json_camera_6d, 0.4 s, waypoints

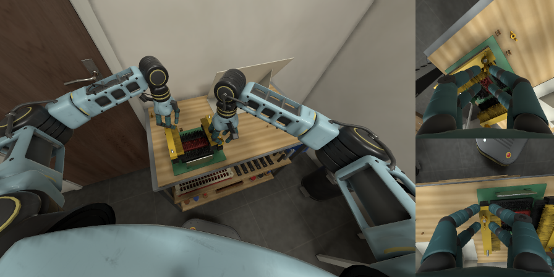R 56 -5 534, -1 57 82, -97 21 -15, 13, tips 19 -15 131, 19 14 131, -19 15 131, -19 -15 131. L -155 -65 579, 0 57 82, 28 -79 55, 13, tips 19 15 131, 19 -14 131, -19 -14 131, -19 14 131. Base. Head 11 54. Camera 611, 0 -58 -81
{"right": {"position": [0.056, -0.005, 0.534], "rotation": [0.256, 0.795, -0.551, -0.967, 0.207, -0.151], "gripper": 0.013, "thumb": [0.019, -0.015, 0.131], "index": [0.019, 0.014, 0.131], "middle": [-0.019, 0.015, 0.131], "ring": [-0.019, -0.015, 0.131]}, "left": {"position": [-0.155, -0.065, 0.579], "rotation": [-0.961, -0.228, 0.158, 0.278, -0.789, 0.549], "gripper": 0.013, "thumb": [0.019, 0.015, 0.131], "index": [0.019, -0.014, 0.131], "middle": [-0.019, -0.014, 0.131], "ring": [-0.019, 0.014, 0.131]}, "base": [0.000, 0.000, 0.000], "head": [0.199, 0.949]}

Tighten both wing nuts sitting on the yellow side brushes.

{"right": {"position": [0.052, -0.021, 0.545], "rotation": [0.961, 0.230, -0.154, -0.277, 0.779, -0.563], "gripper": 0.013, "thumb": [0.019, -0.014, 0.131], "index": [0.019, 0.014, 0.131], "middle": [-0.019, 0.014, 0.131], "ring": [-0.019, -0.015, 0.131]}, "left": {"position": [-0.175, -0.071, 0.583], "rotation": [-0.730, 0.554, -0.399, -0.683, -0.597, 0.421], "gripper": 0.013, "thumb": [0.019, 0.015, 0.131], "index": [0.019, -0.014, 0.131], "middle": [-0.019, -0.014, 0.131], "ring": [-0.019, 0.014, 0.131]}, "base": [0.000, 0.000, 0.000], "head": [0.196, 0.949]}
